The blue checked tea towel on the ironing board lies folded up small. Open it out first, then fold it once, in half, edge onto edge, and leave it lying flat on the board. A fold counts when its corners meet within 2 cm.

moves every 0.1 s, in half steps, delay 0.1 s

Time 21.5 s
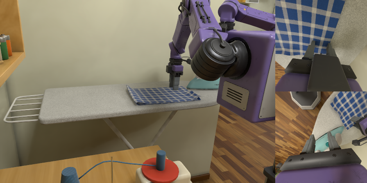C519 R605549518500600500404500530043e686515520 L555596542500600500474500597042e556491473

hold
hold
hold
L500508500498500499500
hold
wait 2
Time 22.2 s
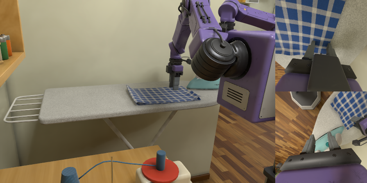C519 R605549518500600500404500530043e686515520 L555596542500600499474501596042e556492474

L500506500
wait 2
L500506500497498500500
L500508500
L500508500496498499500
hold
L500506500
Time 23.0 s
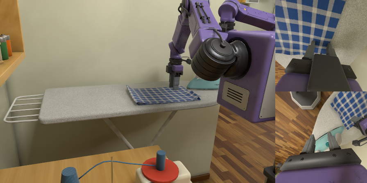C519 R605548518500600500404500530043e686515520 L555596542500600498473502596042e556492474

hold
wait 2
L500506500498500499490
L500508500498500499490
L498508499498500499490
L500508497500500500490
